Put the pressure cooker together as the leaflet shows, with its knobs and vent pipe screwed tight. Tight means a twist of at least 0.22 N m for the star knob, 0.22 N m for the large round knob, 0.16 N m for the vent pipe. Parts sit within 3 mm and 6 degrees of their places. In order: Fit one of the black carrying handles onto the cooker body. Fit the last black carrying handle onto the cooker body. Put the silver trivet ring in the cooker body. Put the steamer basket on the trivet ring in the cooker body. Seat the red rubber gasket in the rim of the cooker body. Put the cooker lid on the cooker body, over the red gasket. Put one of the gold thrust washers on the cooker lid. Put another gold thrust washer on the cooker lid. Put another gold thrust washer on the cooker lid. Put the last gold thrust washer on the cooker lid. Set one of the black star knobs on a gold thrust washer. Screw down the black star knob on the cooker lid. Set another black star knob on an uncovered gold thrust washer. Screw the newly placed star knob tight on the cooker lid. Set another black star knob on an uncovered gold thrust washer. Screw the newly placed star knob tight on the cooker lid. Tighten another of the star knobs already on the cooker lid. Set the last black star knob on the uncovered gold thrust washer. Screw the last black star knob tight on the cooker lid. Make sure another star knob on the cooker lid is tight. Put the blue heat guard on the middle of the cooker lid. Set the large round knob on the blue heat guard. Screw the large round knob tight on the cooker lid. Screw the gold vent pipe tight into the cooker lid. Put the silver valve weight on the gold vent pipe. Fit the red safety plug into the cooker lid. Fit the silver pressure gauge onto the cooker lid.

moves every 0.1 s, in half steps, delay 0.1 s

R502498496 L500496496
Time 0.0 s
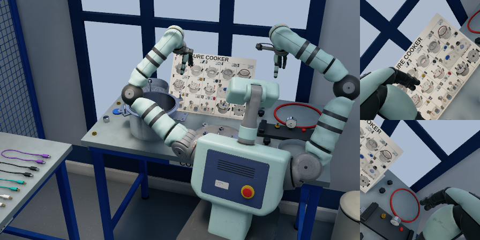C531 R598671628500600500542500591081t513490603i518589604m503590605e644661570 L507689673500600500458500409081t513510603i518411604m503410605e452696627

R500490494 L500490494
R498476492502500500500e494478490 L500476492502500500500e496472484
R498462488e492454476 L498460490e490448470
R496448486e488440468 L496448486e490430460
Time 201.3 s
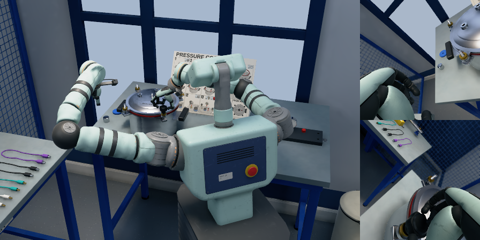C531 R482720638501600500402501522024t513514591i514565592m505537561e569704652 L418700617500600500533500406017t514482591i514440592m505463563e413678524

R501498498500392500500
R501498498500392500500e454516480
R501498496499392502500t501502500i500497500e437500474
R503498497500392500500t501505500i500495500
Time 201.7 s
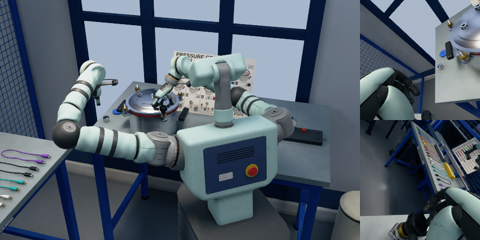C531 R482720638501600500418501443024t513514591i514565592m505537562e564712649 L418700617500600500533500406017t514482591i514440592m505463563e413678524

R503496497500398500500t500500499i500495500
R503496497500438500500i501495500
R503496497502488501500t499500499i500499499
R504496499503542499500t500504499i501497498m500500499e521526512
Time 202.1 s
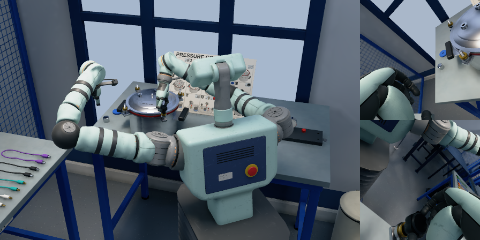C531 R482720638500600499462499407022t514514590i514560592m505537562e552706644 L417700617500600500533500406017t514482591i514440592m505463563e413678524

R504498501503586499500t500508499i501494498m500500497
R504498501503606499500t501508499i501493498
R503496499500610500500t501508499i501492498m500500497e556520522
R503496499499610502500m500500497
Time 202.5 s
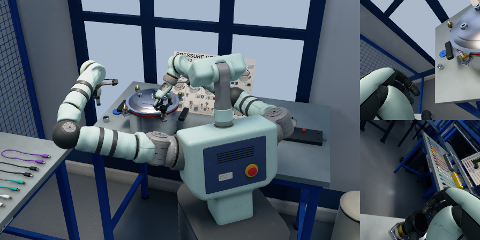C531 R482720638501600500415501448019t513516591i514559591m505537559e561712648 L418700617500600500533500406017t514482591i514440592m505463563e413678525

R503496499501608503500t502508498e537482515
R503498499502608501500m500500497
R503498497500610500500
R503498497499610502500e485422495
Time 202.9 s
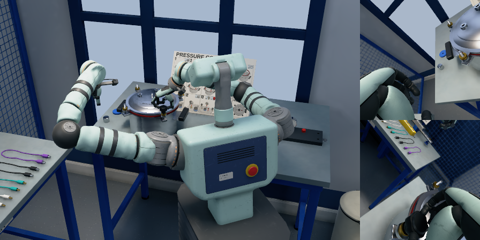C531 R482720639501600500404501528019t513517591i514559592m505537556e569707652 L418700617500600500533500406017t514482591i514440592m505463563e413677524

R503498497501610503500m500500498
R503498497502610501500
R503498497501610498500t502506498i501493498
R503496499501610498500t500502500i500497500m500500501
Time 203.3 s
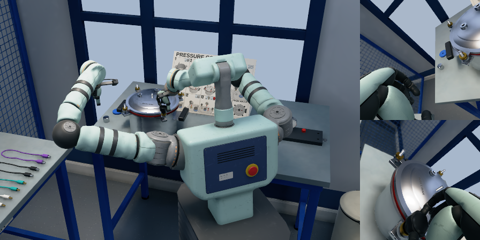C531 R482721638500600499456501590019t513517591i514560592m505537554e563687648 L418700617500600500533500406017t514482591i514440592m505463563e413677524

R503496499503602499500t500499500i500499500e435416426
R503494499504564501500t500498500i500501500
R503496499502516501500t500497500i500502500
R504496499501458498500t500497500i500502500
